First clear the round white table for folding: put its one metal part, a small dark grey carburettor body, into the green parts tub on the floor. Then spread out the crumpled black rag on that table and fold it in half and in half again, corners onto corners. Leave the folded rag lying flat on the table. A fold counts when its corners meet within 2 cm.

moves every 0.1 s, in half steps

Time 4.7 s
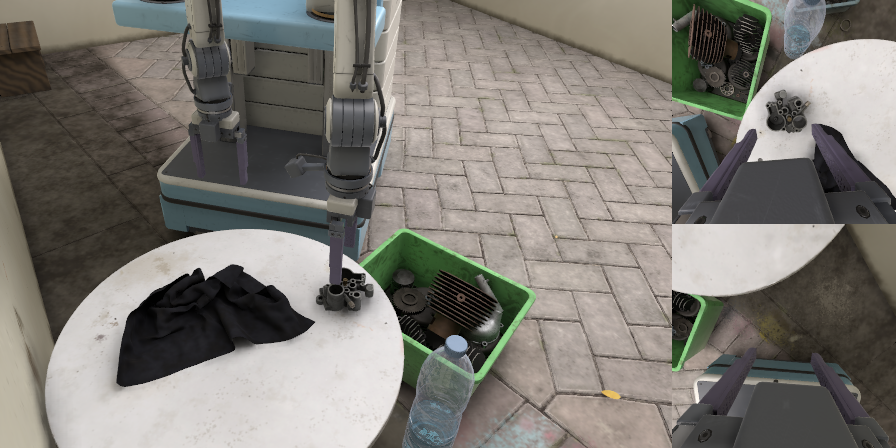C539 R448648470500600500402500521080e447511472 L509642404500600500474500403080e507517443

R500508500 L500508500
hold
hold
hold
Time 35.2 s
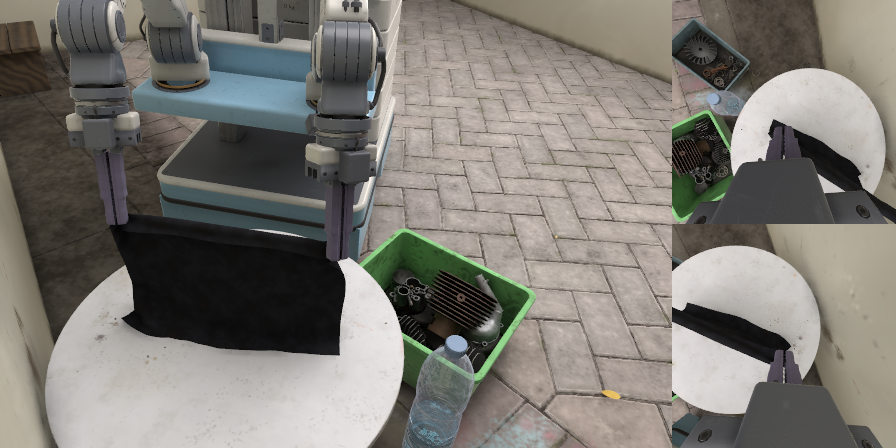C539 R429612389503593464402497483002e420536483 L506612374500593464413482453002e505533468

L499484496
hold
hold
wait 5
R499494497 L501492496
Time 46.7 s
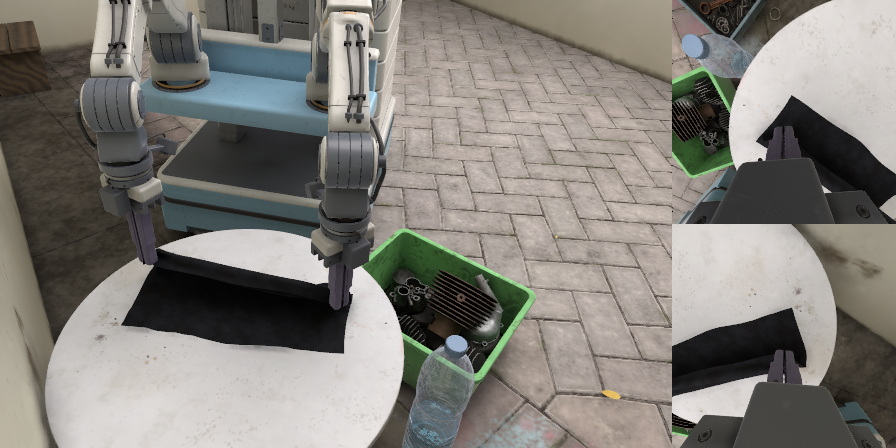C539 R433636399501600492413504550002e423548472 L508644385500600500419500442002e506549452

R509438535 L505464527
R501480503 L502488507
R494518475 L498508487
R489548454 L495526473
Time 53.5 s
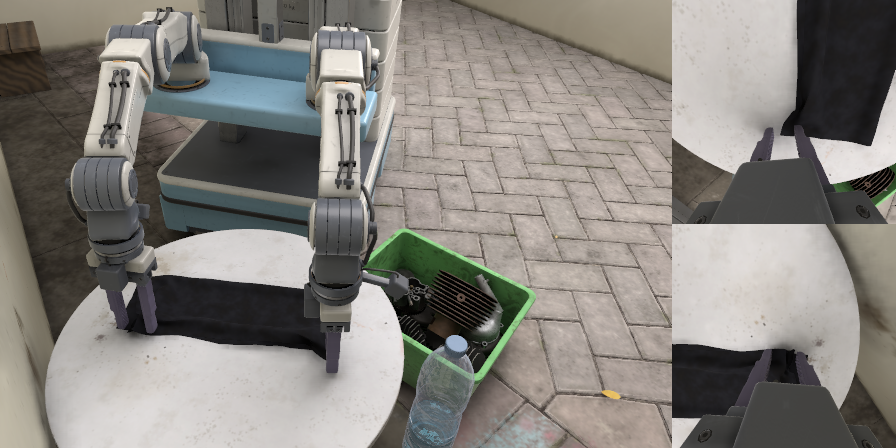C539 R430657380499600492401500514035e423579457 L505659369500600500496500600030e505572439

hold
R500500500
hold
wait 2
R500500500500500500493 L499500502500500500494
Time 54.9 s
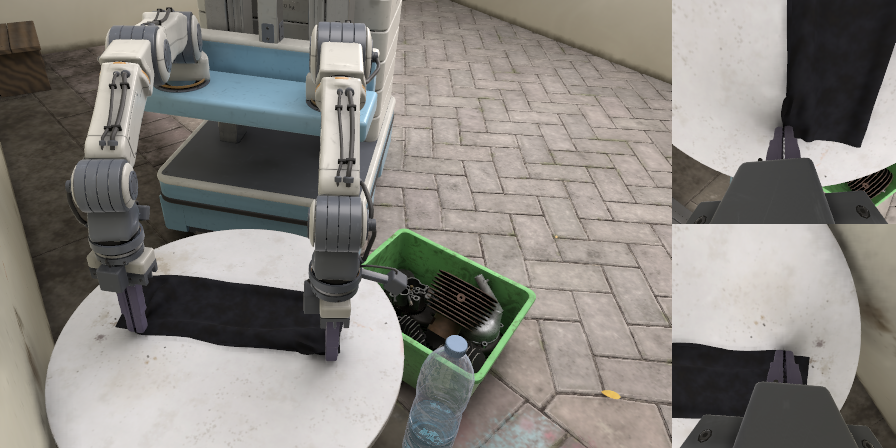C539 R430658380499600492401500514003e423579456 L505659371500600500495500600002e505570440

L499500508
L500500506
hold
hold
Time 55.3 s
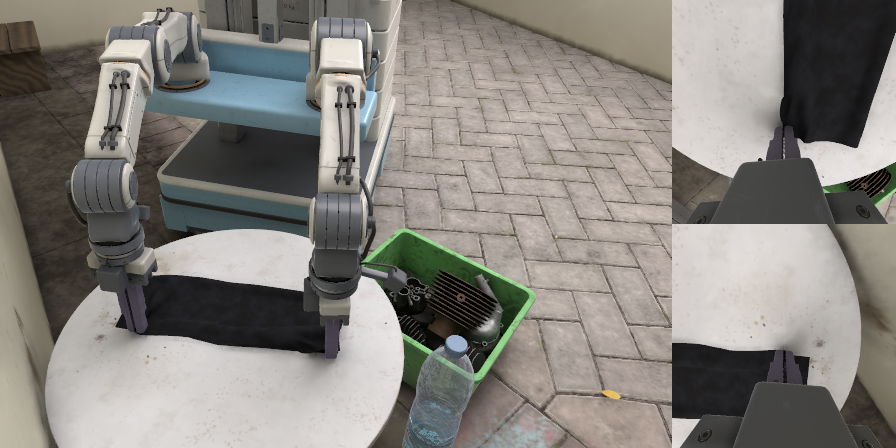C539 R430658380499600492401500514003e423579456 L505659372500600500495500600002e505568440

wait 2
R501492503 L501492504
R502484507 L503482510
R503468516 L505464517
R505454527 L509450529
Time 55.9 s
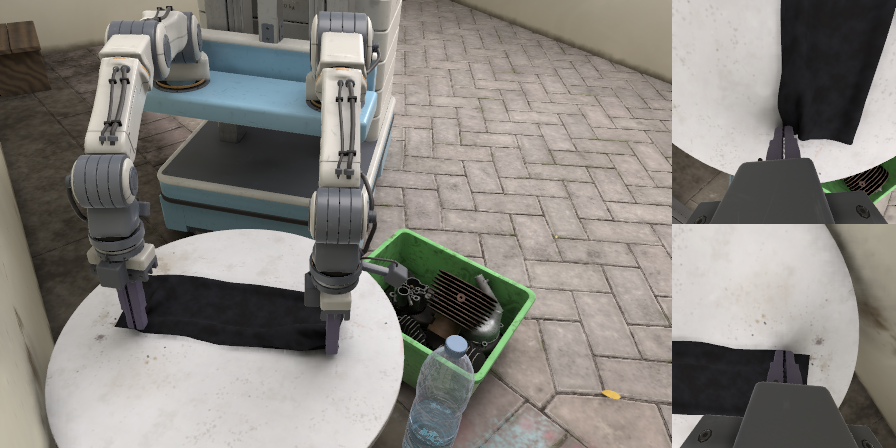C539 R430656381499600492401500514003e423577457 L505657373500600500495500600002e505566441

R510440544 L511438546
R512432562 L516428565
R517428580 L520424583
R518426593 L521424596
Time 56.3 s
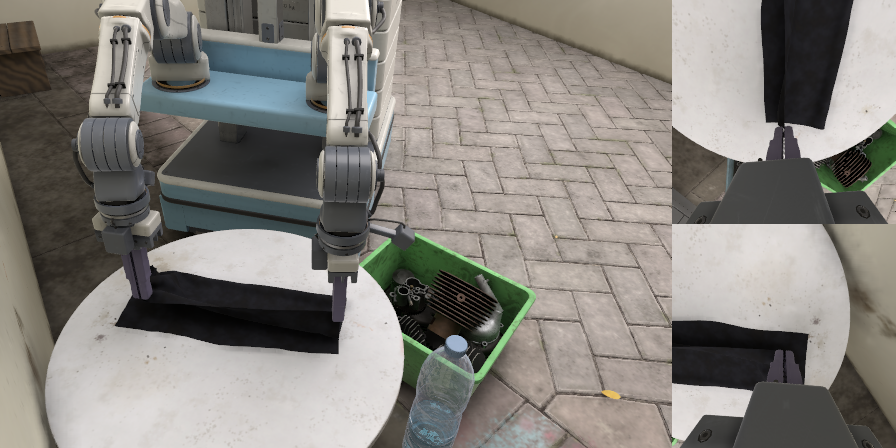C539 R432646389499600491401500514003e424560464 L508646382500600500495500600002e506552449

R521434598 L522434601
R521444596 L521446596
R518460587 L518460587
R515470571 L514470569
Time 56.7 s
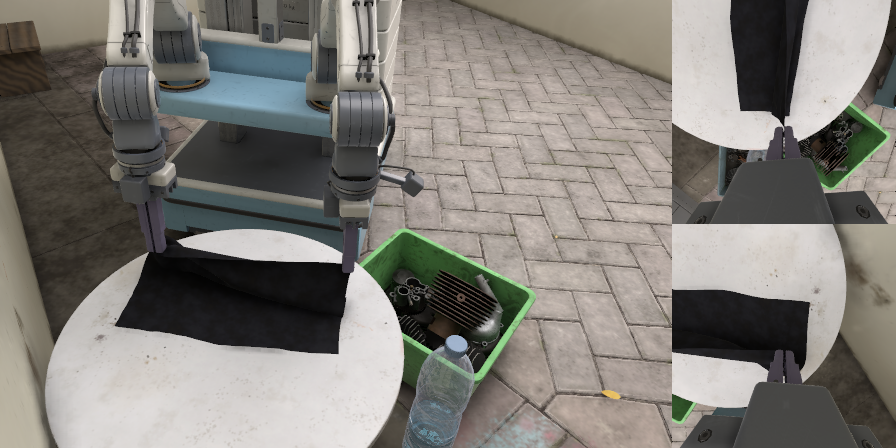C539 R435636404499600491401500514003e425543476 L511637398500600499495501600002e508537462

R508478539 L508476539
R501482504 L501482504
R493494470 L493494470
R489506447 L489508447
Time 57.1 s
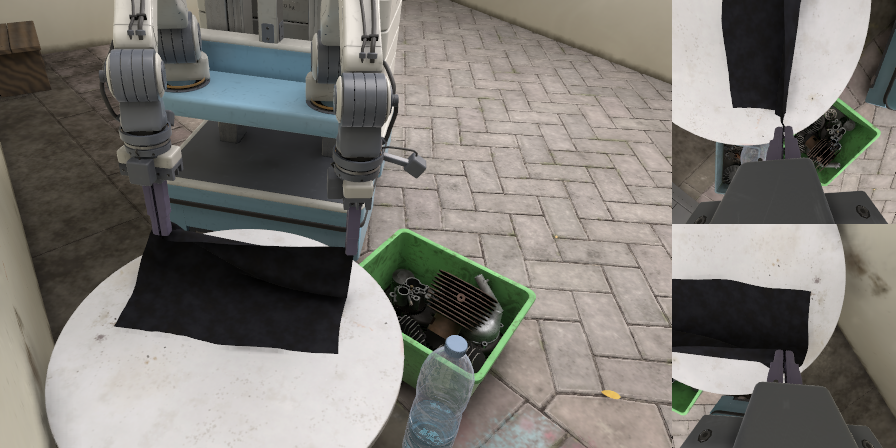C539 R436633408499600492401500514003e425540479 L512634401500600500495500600002e508535466

R485524433 L484524435
R485536429 L484536431
R484548431 L485548433
R486556436 L488558438
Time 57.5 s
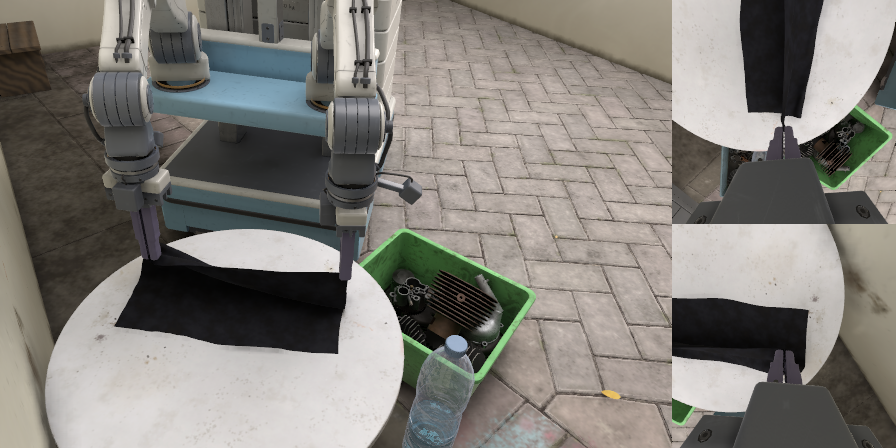C539 R434638397499600492401500514003e424550470 L509638391500600501495499600002e507543456

R486564442 L489564445
R488566449 L489566452
R490564456 L489562458
R494560464 L491558465
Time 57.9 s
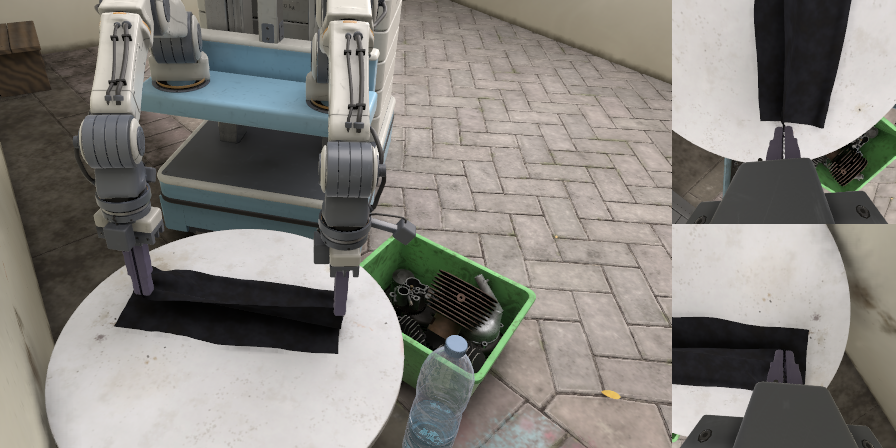C539 R432648388499600492401500514003e424563463 L508649382500600500495500600002e506553448

R495552473 L493552472
R496544480 L496544480
R496532486 L496532486
R497522490 L499522491
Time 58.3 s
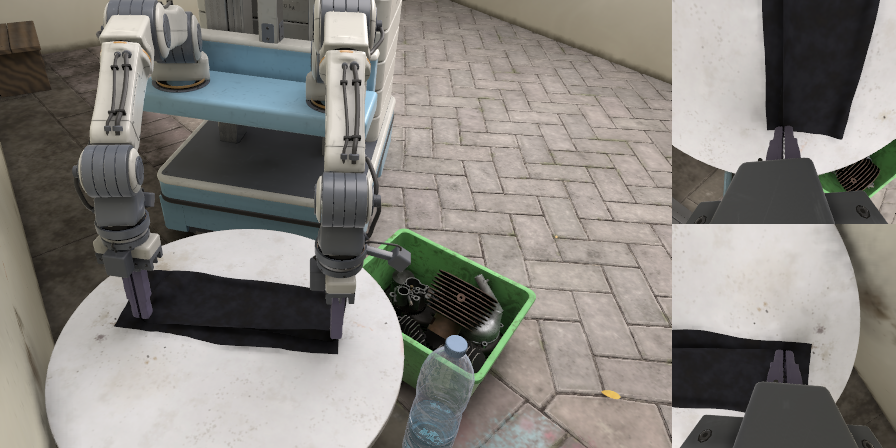C539 R431656384499600492401500514003e424571459 L507656378500600500495500600002e506560444

hold
hold
hold
hold
R500500500500500500534 L500500500500500500534
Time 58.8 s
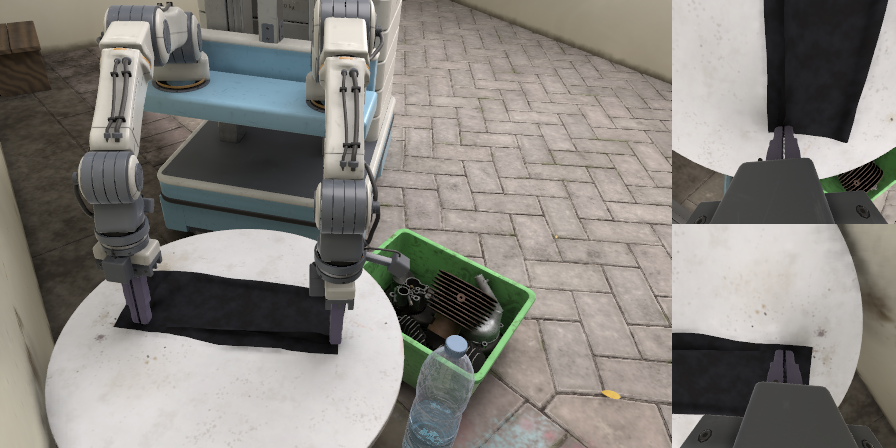C539 R431657384499600492401500514003e423572459 L507658378500600500495500600002e506561444

hold
hold
hold
hold
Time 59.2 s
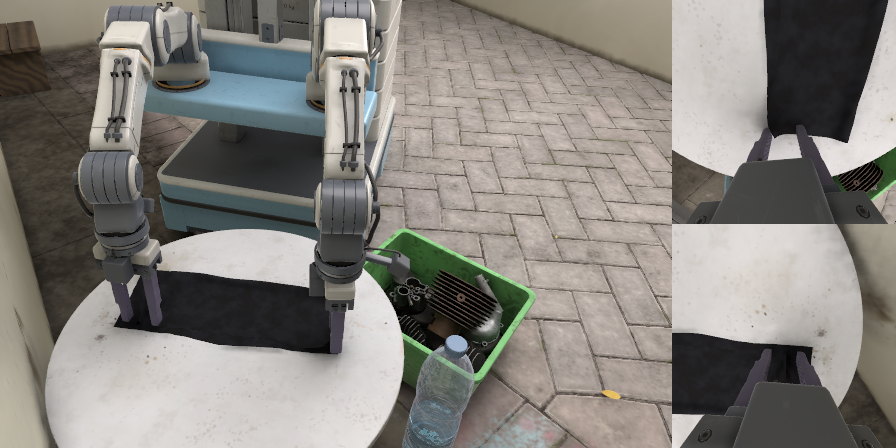C539 R431657384499600492401500514037e423572459 L507658378500600500495500600036e506561444

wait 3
R500496500 L500498500
R499492502 L501496498
R497482501 L500490494
R497470501 L500480487
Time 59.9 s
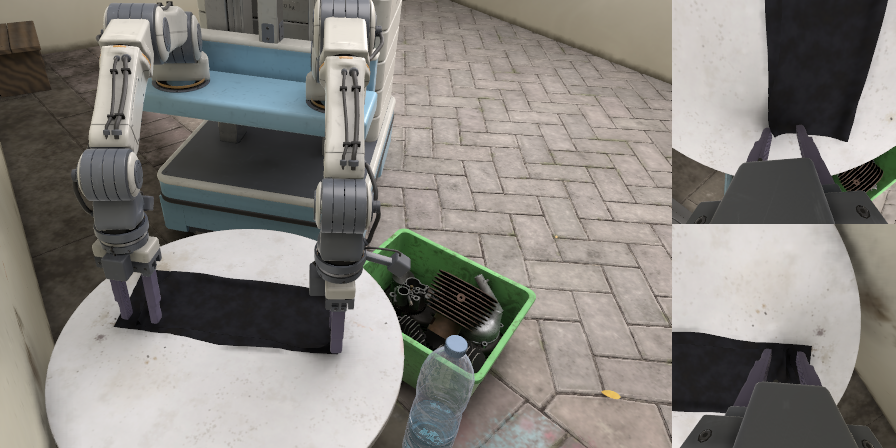C539 R431656384499600492401500514037e423572459 L507657377500600500495500600036e506561444

R497462503 L501470485500498500500
R499462508503500499500 L501458485500496500500
R501466515506498500500 L500454487500486500500
R505474521509496499500 L498456493500472500500
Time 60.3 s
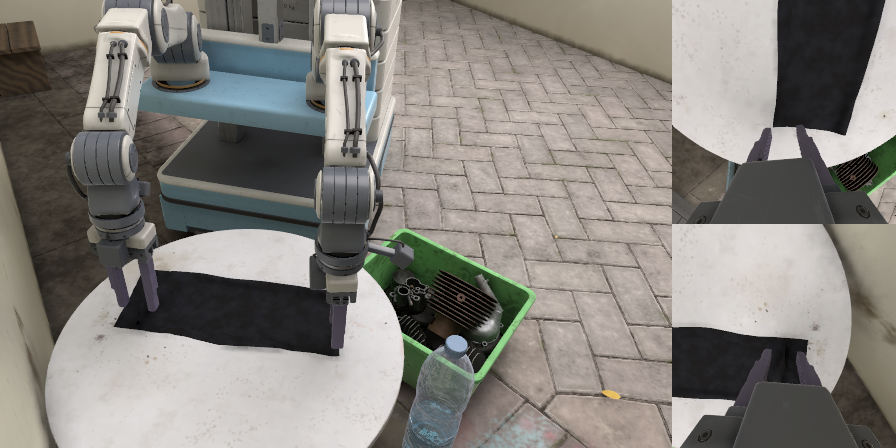C539 R431650385499600493401500513037e423568460 L507651375500600500491500600036e506561444

R509480524511496500500 L499464497500452500500
R511486523511496498500 L497474503500436500500
R508490520509496499500 L497480503500426500500
R506494513507498498500 L496484505500422500500
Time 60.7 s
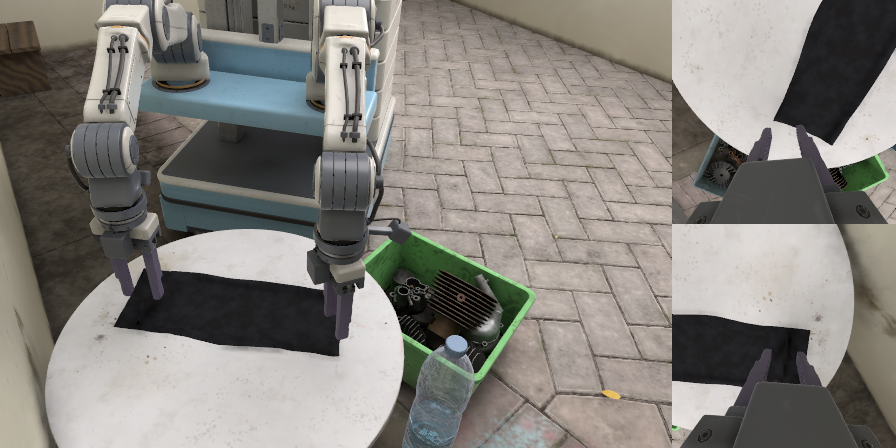C539 R432648389500600499401500511037e423568460 L506646375500600500458500591036e506559445

L496484505500420500500
L495484507500418500500
L495484507500418500500
L495484507500418500500
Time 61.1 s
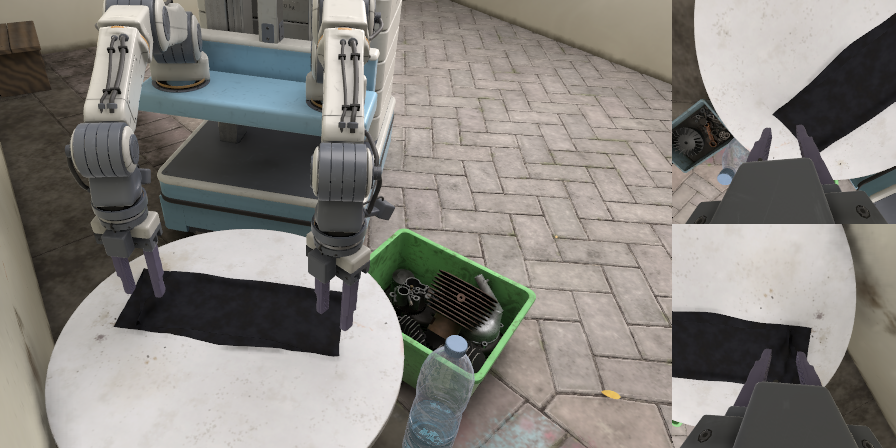C539 R432647389500600500401500511037e424568460 L506644376500600500422500563036e505557446

L495486507500420500500
L496486505500422500500
L498486506500432500500
L499488504500446500500
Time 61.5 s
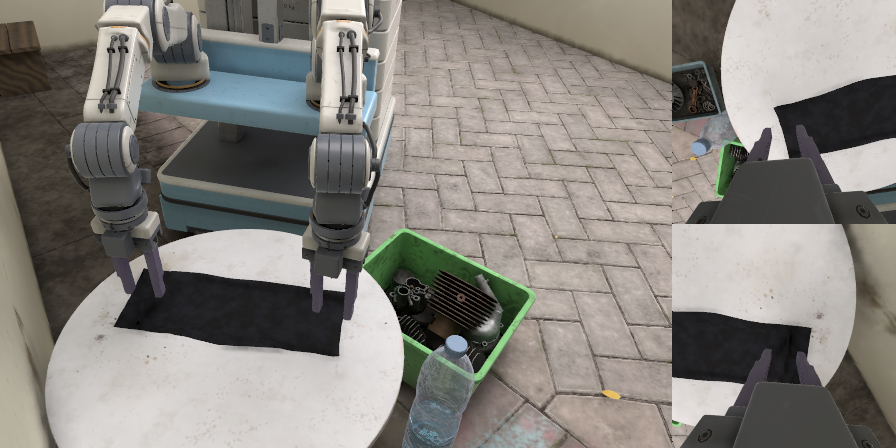C539 R432648389500600500401500511037e424568460 L505642377500600500403500526036e505556447

L499492502500466500500
L499496502500482500500
hold
L500500500
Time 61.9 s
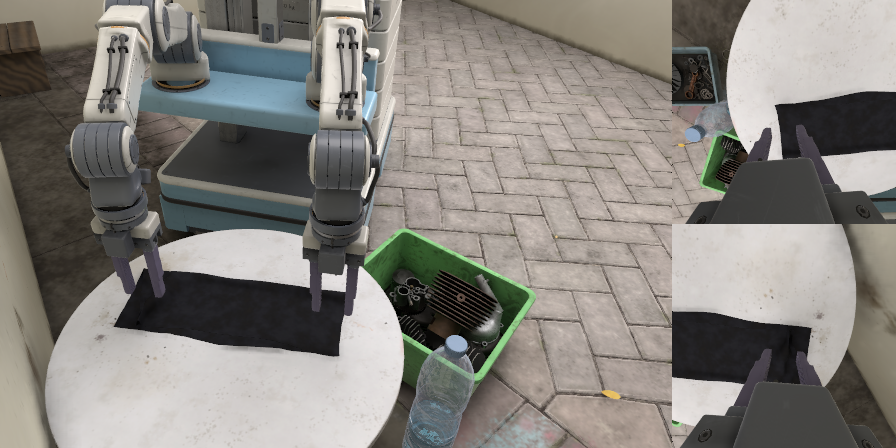C539 R432648389500600500401500511037e424568460 L505641377500600500401500514036e505555447

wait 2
R500502500500500500489
R500508500
R501516498
R501524496
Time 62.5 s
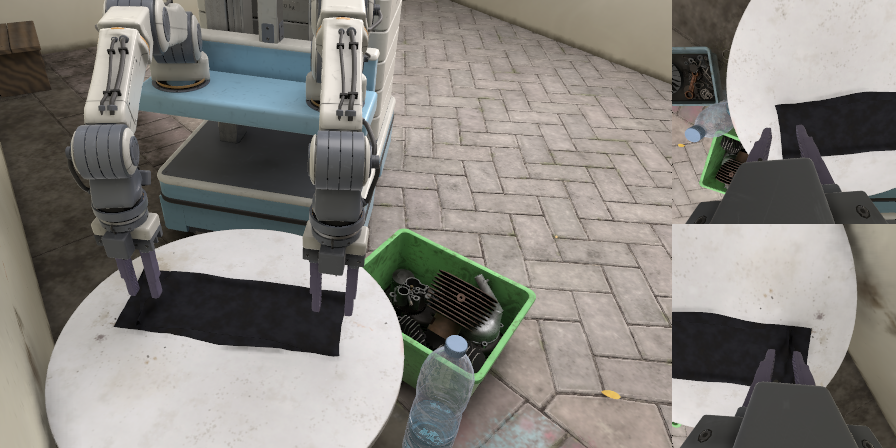C539 R432649389500600500401500511026e424568460 L505641377500600500401500515036e505555447

R501528496
R501532496
R501534498
R501534498
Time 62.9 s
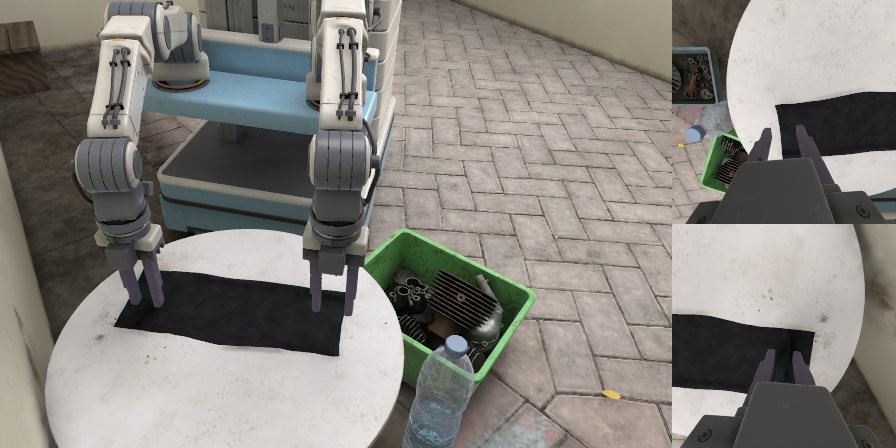C539 R432653389500600500401500511026e424571459 L505641377500600500401500515036e505555447

R500534500
R500530500
R500522500
R500514500
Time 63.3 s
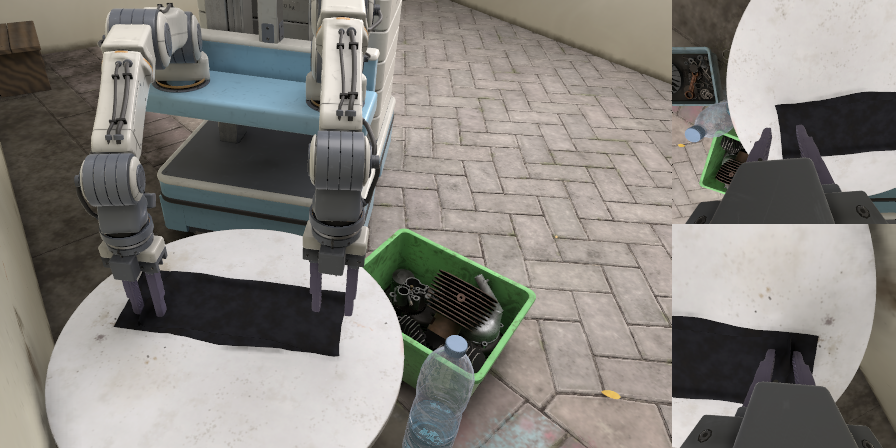C539 R433658389500600500401500511026e424574458 L505641377500600500401500515036e505555447

R500508500
hold
hold
hold
R500502500500500500505
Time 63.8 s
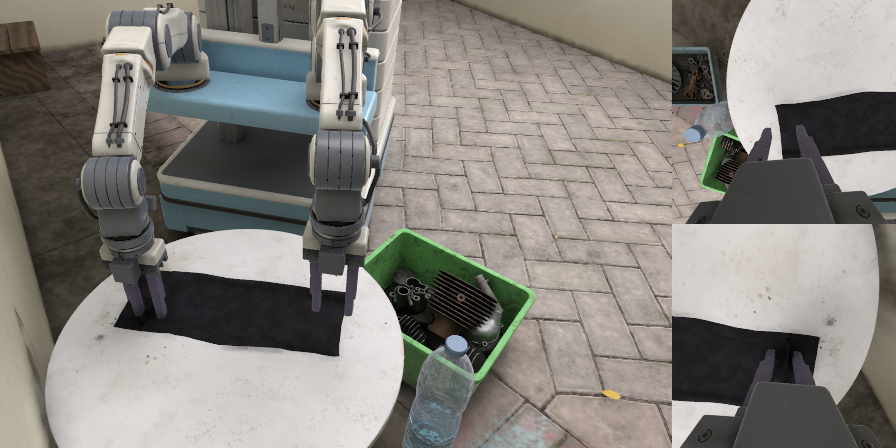C539 R433659389500600500401500511026e424574458 L505641377500600500401500515036e505555447

R497502501
R496502501500500500510
R491502501
R491502501500500500506
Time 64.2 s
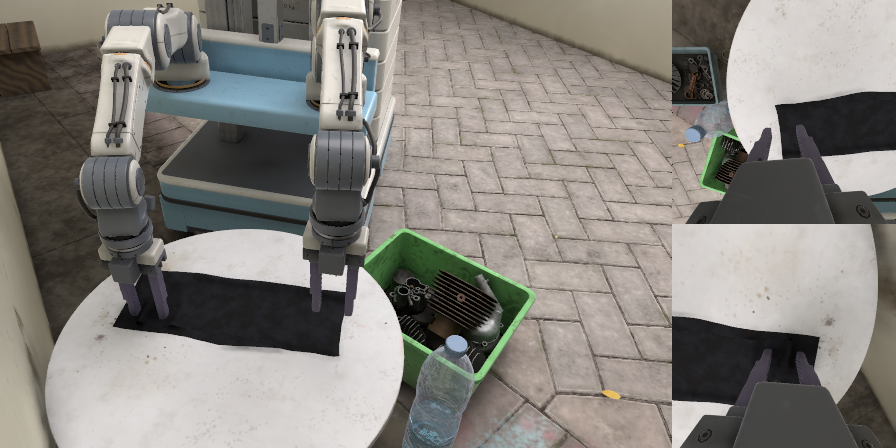C539 R432659389500600500401500511035e424574458 L505641377500600500401500515036e505555447

R489502500
R491502501500500500505
R491502501
R491502501500500500506
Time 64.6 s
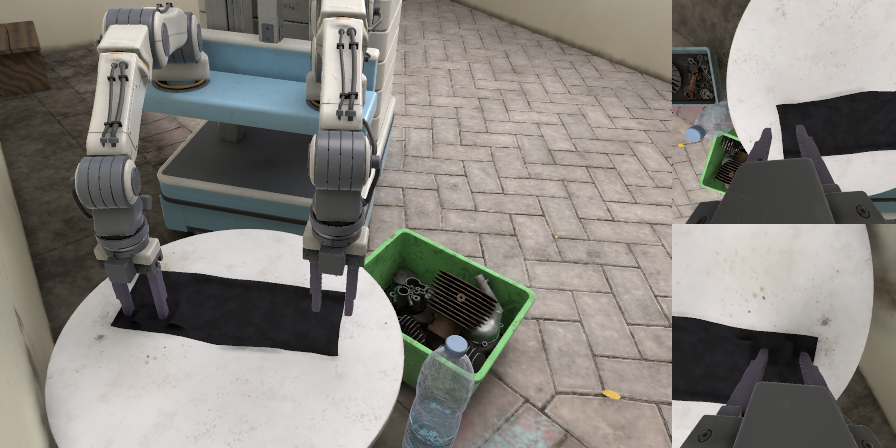C539 R431659389500600500401500511052e423573458 L505641377500600500401500515036e505555447

R490502503
R491502501500500500506
R491502501
R491502501
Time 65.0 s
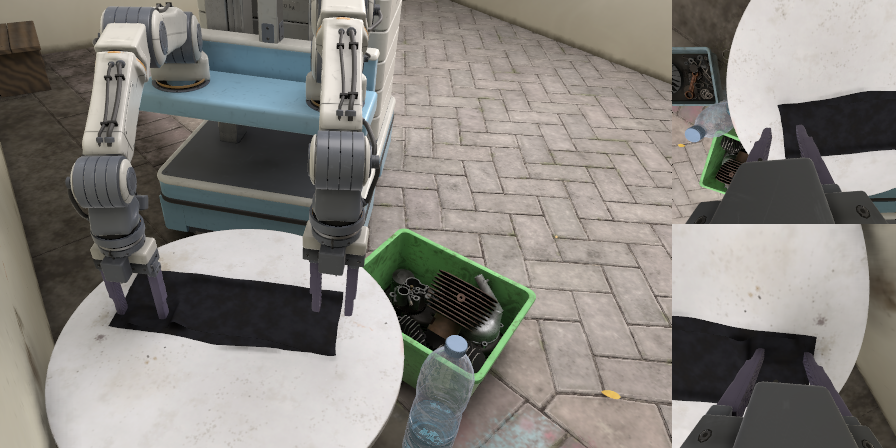C539 R429659389500600500401500511057e422573458 L505641377500600500401500515036e505555447

hold
hold
R499490502
R499476502
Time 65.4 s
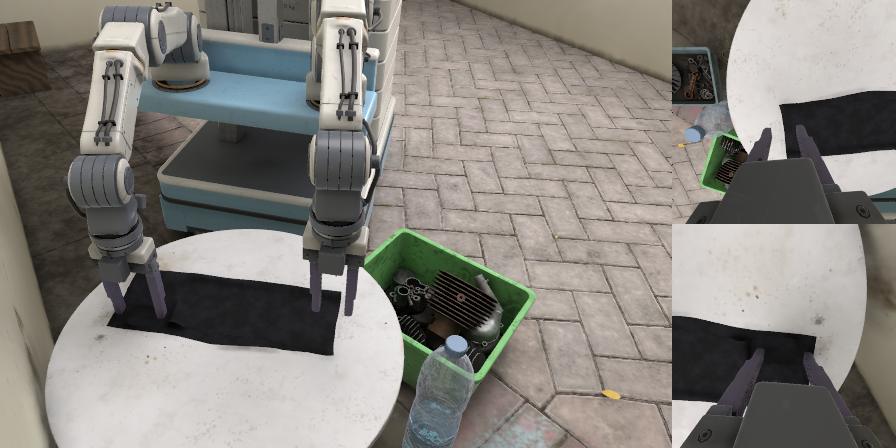C539 R428659389500600500401500511058e422572458 L505641377500600500401500515036e505555447

R500456500
R501442498
R501440498
R500446500
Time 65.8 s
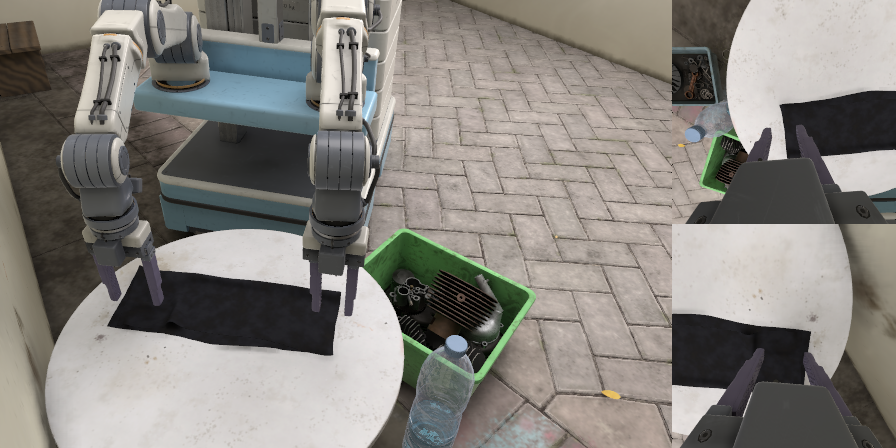C539 R429650389500600500401500511058e422569460 L505641377500600500401500515036e505555447

R500464500
hold
hold
R500498500
hold
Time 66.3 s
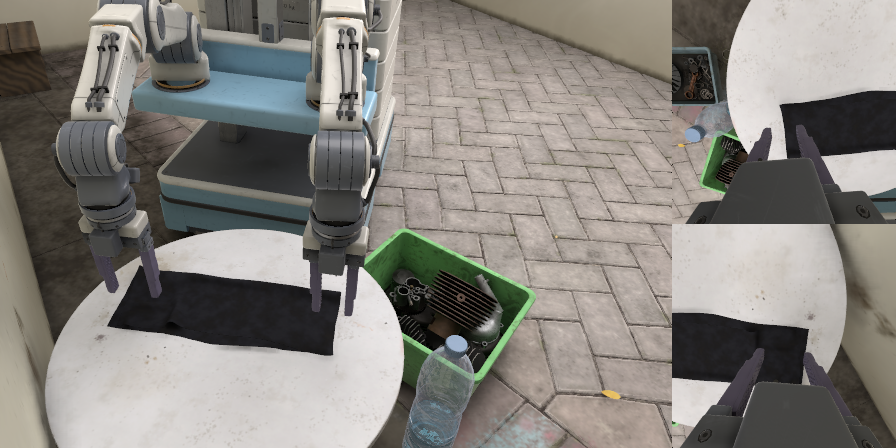C539 R428647389500600500401500511058e422567460 L505641377500600500401500515036e505555447

hold
R513498505496498501478
R531498509491496501500
R560496517485492501500
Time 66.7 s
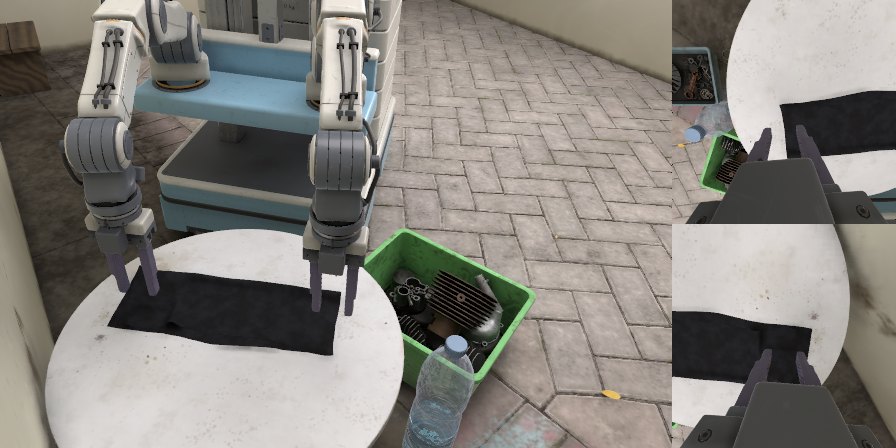C539 R431647390500600497400500509036e422565461 L505641377500600500401500515036e505555447

R583496523477488500500
R600492529472486501500
R610492532468484500500
R613490533468484500500
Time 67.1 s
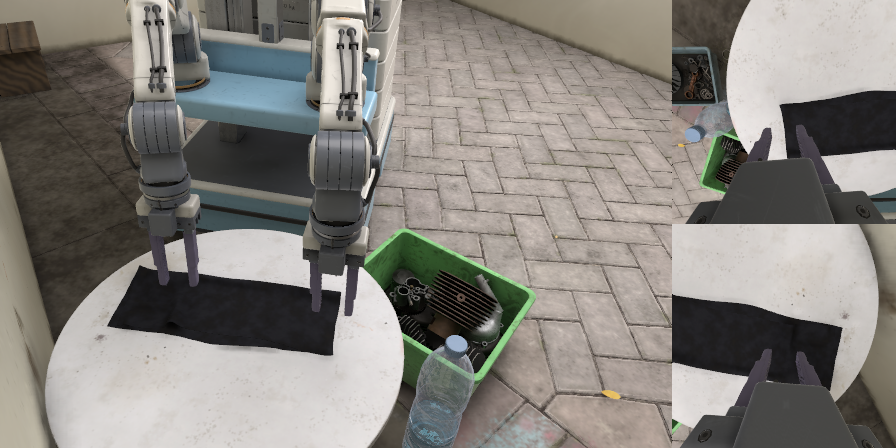C539 R445646393500599484400501503036e430554469 L505641377500600500401500515036e505555447

R616492532466484499500 L498502499499500502500
R618492533468484500500 L496510499499502502500
R619494529468484500500 L492518497497502501500
R622500521473486499500 L491526497496504501500
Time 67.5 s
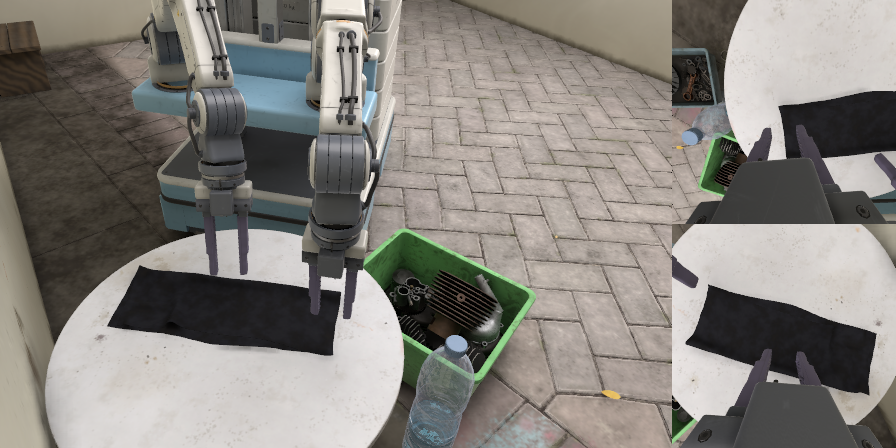C539 R466645399503593465400500493036e438546478 L504643377500600499401500515036e505555447

R626510510477486498500 L487530495494506500500
R629518501482488498500 L486532493493506502500
R632526493485490499500 L486534493493506502500
R629528488486492497500 L486534493495506502500
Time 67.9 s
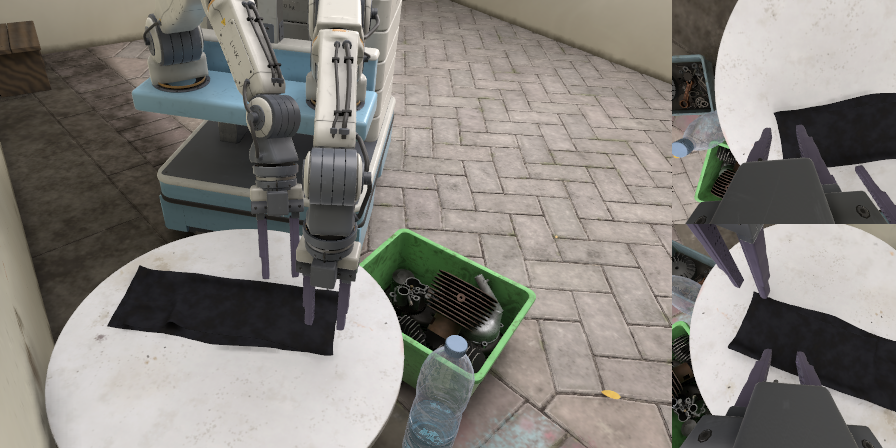C539 R487648399506589455401500486036e449549480 L502648376499600496402500519036e504556447

R620532489488492498500 L487534495496506501500
R596534491490494499500 L489536496496504501500
R570536495 L492538497
R539538497496498499500 L496540499
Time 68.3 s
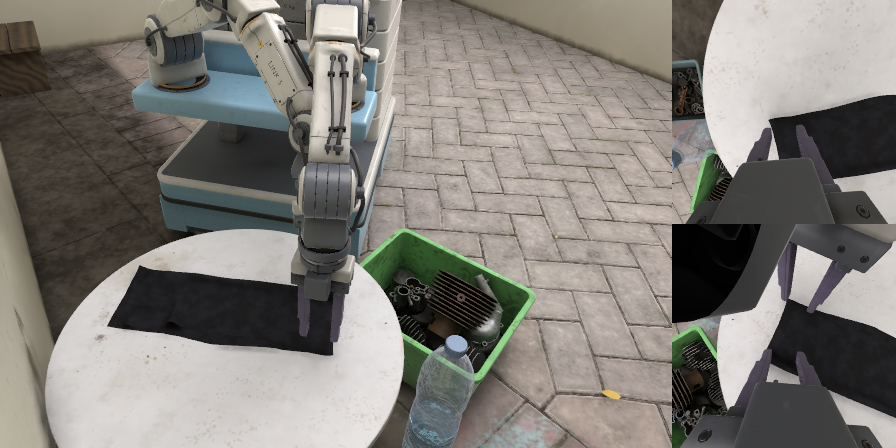C539 R502653398508587451401500483036e458559479 L500654375498600494402500521036e503558445

R518538498 L498540499
R505534498 L500532500
R503526499 L500524500500502500500
R500514500 L500514500
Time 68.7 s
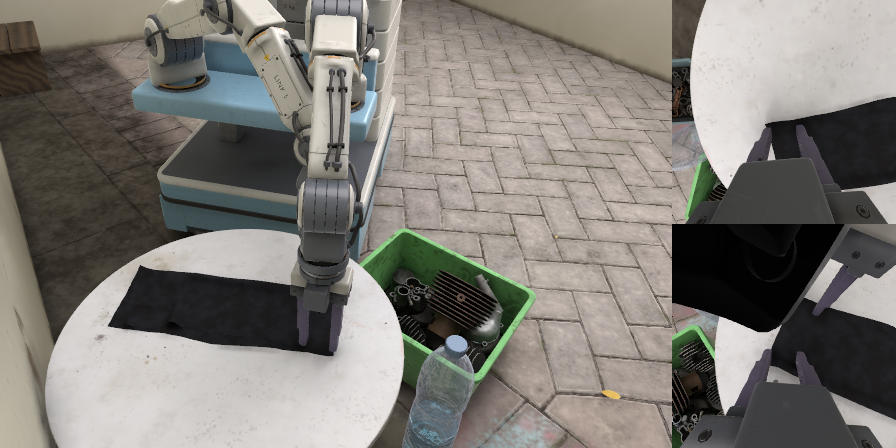C539 R504658398509587451401500483036e460563478 L500659375498600494402500521036e503560444

hold
hold
hold
R496506501500500500490 L498504499500500500490
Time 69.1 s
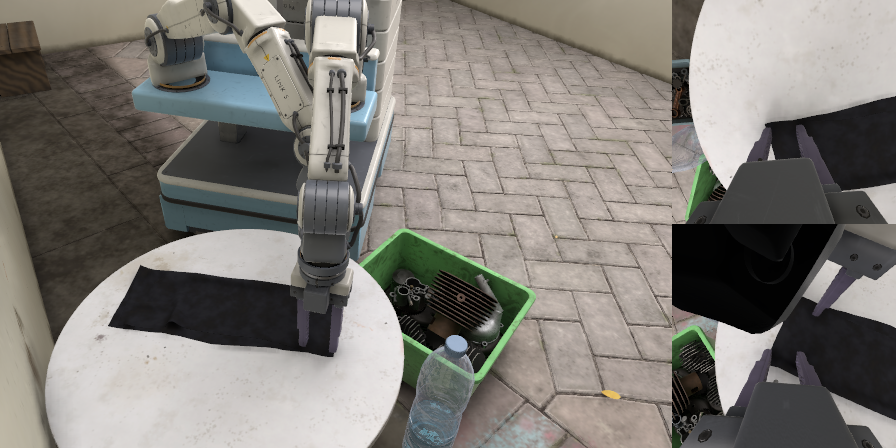C539 R504658398509586450401500483036e460563478 L500659375498600493402500522035e503561444

R493506502500500500490 L496504501500500500490
R491506501502500501490 L493504502500500500493
R489506500502500501490 L491504501500500500490
R489506502 L491504501500500500493
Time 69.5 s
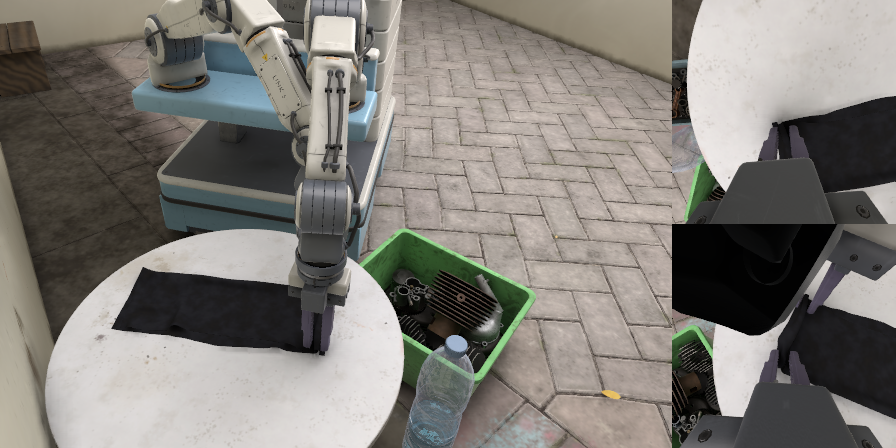C539 R503658398509586450402500483016e460563478 L500659375498600493402500522016e503561444

R489506502502500501492 L491504501500500500492
R489506502 L491504501
R489506502502500501495 L490504503
R487506502 L490504503
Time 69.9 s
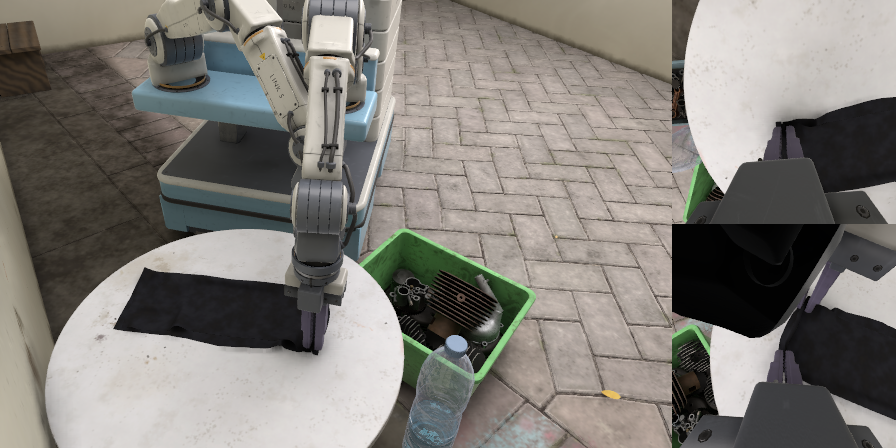C539 R502658398509586451402501482003e459562477 L498659375498600493402500522006e502561444

R487506502 L490504503
hold
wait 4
R496504501 L498502499
R497502501 L498500499
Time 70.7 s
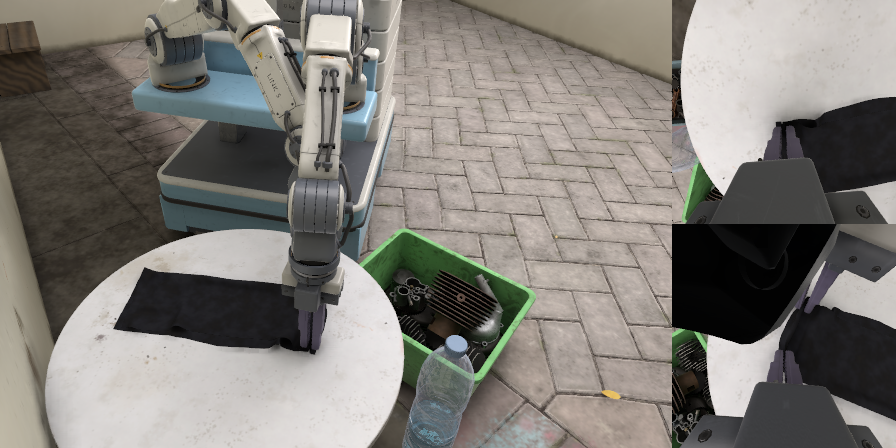C539 R500658398509586451402501482003e458561477 L497659376498600493402500522006e501560444

R497500501 L498498499
R497498501 L497496501
R495494502 L496492501
R491490501 L493488502500500500495
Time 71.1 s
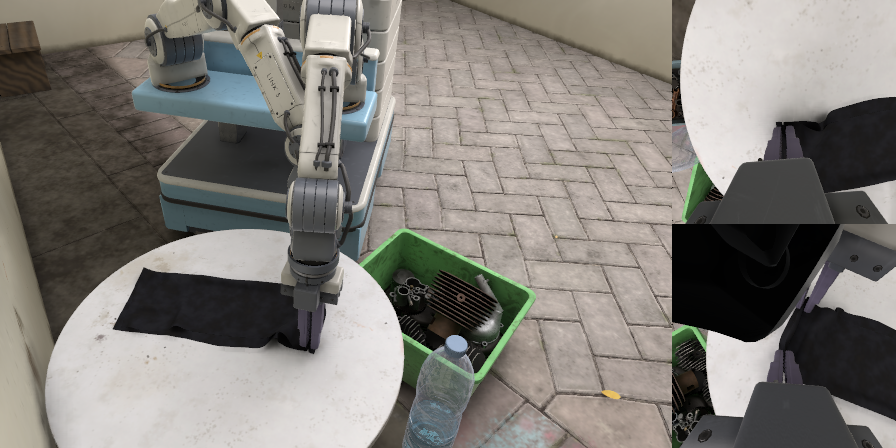C539 R500658398509587451402500483003e458561477 L497659376498600493402500522006e501560444

R485480501498502499500 L487478502
R478472503 L478468501497500501500
R467460503496504499500 L467454503
R456450506497504497500 L456444506497500503500
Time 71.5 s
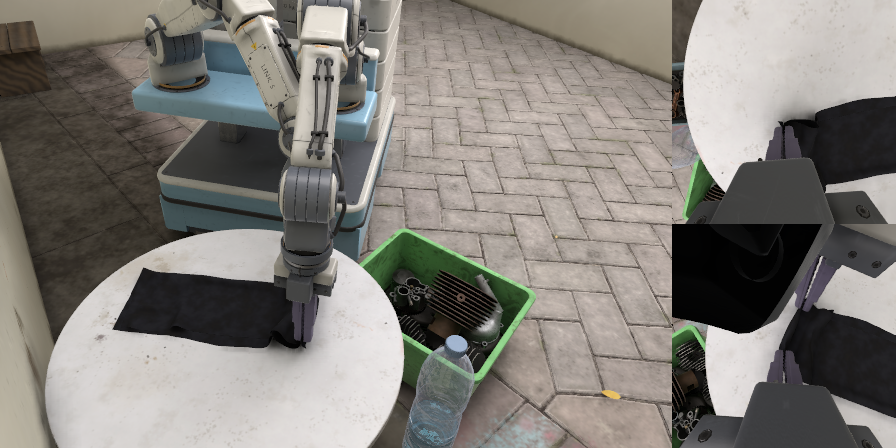C539 R497654398509586450401500484003e456557479 L494655376498600493402500522003e500558446

R440436507495504496500 L440432507498500506500
R427426508494506494500 L429426509498500506500
R418418512494506494500 L418418510495500507500
R413414512494506494500 L413414512495500507500
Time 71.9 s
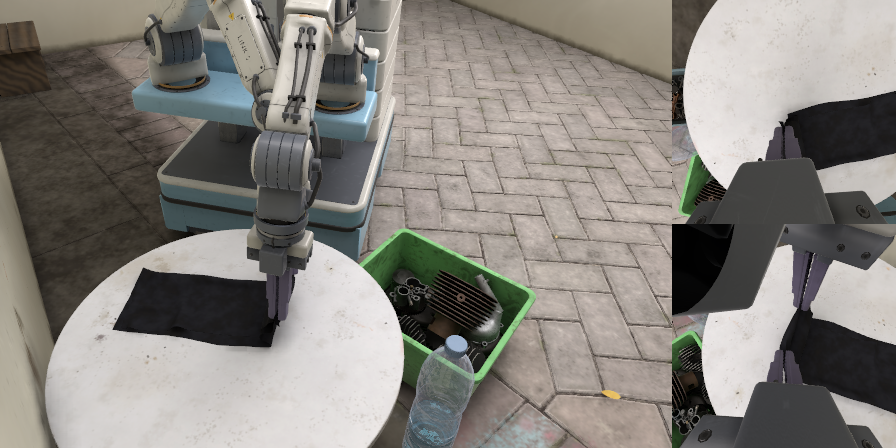C539 R488645399510584447401503486003e448546483 L485645377496600491402498522003e496552450

R411412511494506494500 L411412511
R411414511495506496500 L411412511498500506500
R409420511495506496500 L411418511498500506500
R411430511497506497500 L411430511
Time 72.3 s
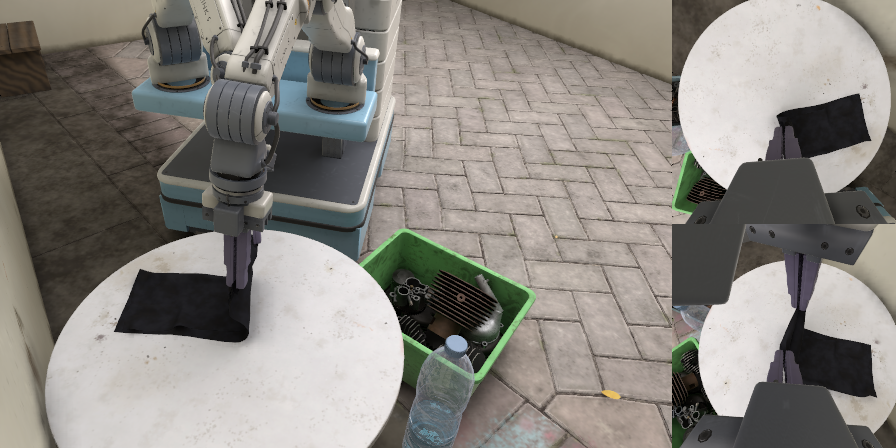C539 R474631401511582444401506489003e438535490 L471631379493599489402495522003e490547455

R411460511498508499500 L411460511499498504500
R411492511501508503500 L412492510
R411526511502510505500 L414526510
R414546510504510506500 L414548510502498501500
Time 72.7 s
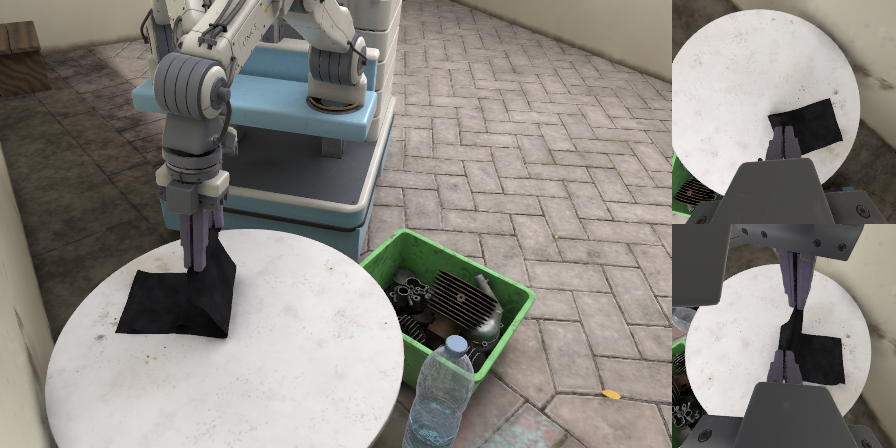C539 R457625403508582443400505493003e431530494 L455625380491599488402494521003e484548456

R418562510504512506500 L418562510502496501500
R423570509504512506500 L423572509
R426576510504512508500 L429576509503496499500
R433576509504510508500 L432576508
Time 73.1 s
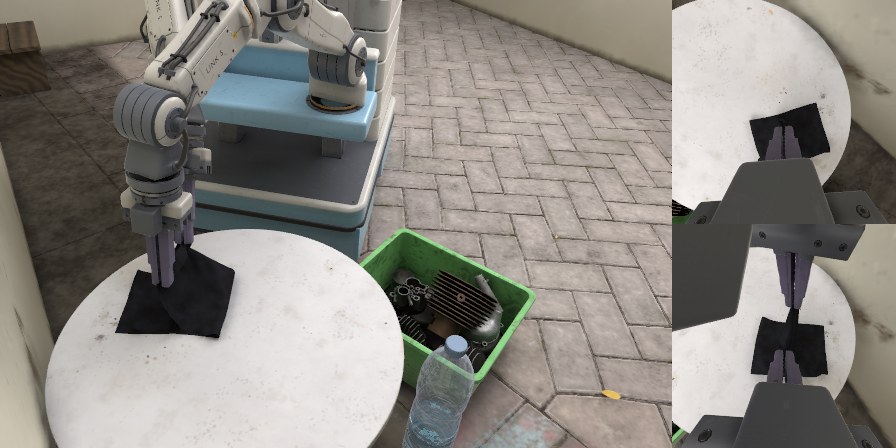C539 R444636404502583445400502500003e428532490 L442636382492599490402494519003e476555453

R440572507504508506500 L440572507501496498500
R449568506505508504500 L449566506500496500500
R458560506503506503500 L458560506
R462556506501506503500 L463556504
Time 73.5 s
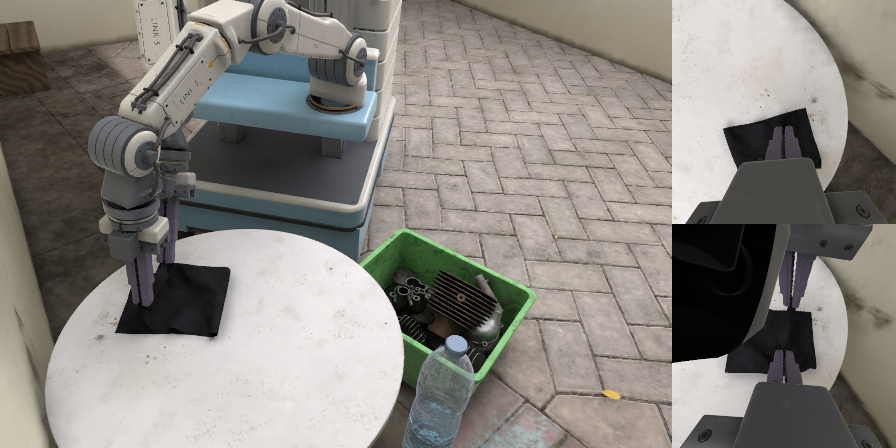C539 R435647405497585447400499504003e427536484 L433647383492599490402494517003e470562451

R469546504 L469548504
R476540502 L476540502
R485528501 L485528501
R491520501 L491520501
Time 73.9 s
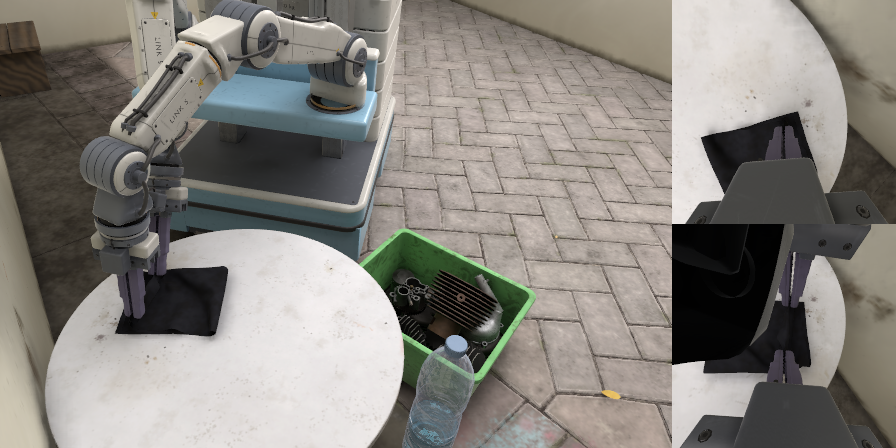C539 R431654406496585447400499506003e426540480 L429654383492599490402494517003e468567450

hold
R497504501
hold
hold
